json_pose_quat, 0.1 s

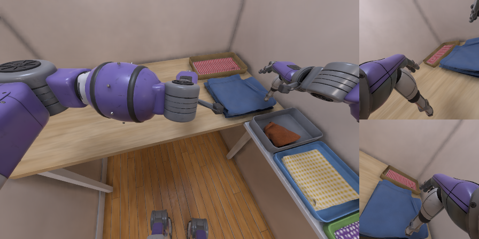R 551 -331 995, 38 -1 -93, 93 -3 38, 96, tips 15 -12 123, 21 105 124, 4 107 126, -13 107 122. L 497 -37 993, 38 -4 -92, -92 10 -38, 96, tips 15 12 123, 24 -106 124, 6 -106 125, -10 -40 66. Base. Head 0 54. Camera 151 -1 1316, 59 0 -81, 0 -100 0
{"right": {"position": [0.551, -0.331, 0.995], "rotation": [0.138, 0.705, 0.683, 0.134], "gripper": 0.096, "thumb": [0.015, -0.012, 0.123], "index": [0.021, 0.105, 0.124], "middle": [0.004, 0.107, 0.126], "ring": [-0.013, 0.107, 0.122]}, "left": {"position": [0.497, -0.037, 0.993], "rotation": [0.131, -0.655, 0.730, -0.145], "gripper": 0.096, "thumb": [0.015, 0.012, 0.123], "index": [0.024, -0.106, 0.124], "middle": [0.006, -0.106, 0.125], "ring": [-0.010, -0.040, 0.066]}, "base": [0.000, 0.000, 0.000], "head": [-0.001, 0.948]}

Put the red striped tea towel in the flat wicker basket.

{"right": {"position": [0.554, -0.330, 0.993], "rotation": [0.137, 0.705, 0.683, 0.133], "index": [0.021, 0.106, 0.124], "middle": [0.004, 0.106, 0.125], "ring": [-0.013, 0.106, 0.122]}, "left": {"position": [0.500, -0.036, 0.992], "rotation": [0.129, -0.655, 0.731, -0.144], "thumb": [0.016, 0.012, 0.123], "ring": [-0.010, -0.040, 0.067]}, "base": [0.001, 0.000, 0.000]}
